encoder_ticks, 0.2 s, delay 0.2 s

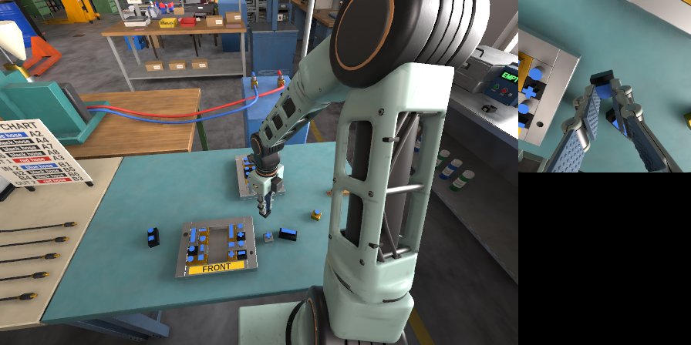R joints 9 25 23 124 -17 34 -18, 411 73 101, -1 -1 -100, 70 -72 0, 17. Torso joints 415. Base. Camera 0 129 702, 69 -6 -72, -8 -100 0
2151,2330,2310,3462,1851,2440,1846,17,415,0,0,2048

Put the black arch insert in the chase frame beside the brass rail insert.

2076,2305,2416,3482,1819,2467,1730,8,415,0,0,2048
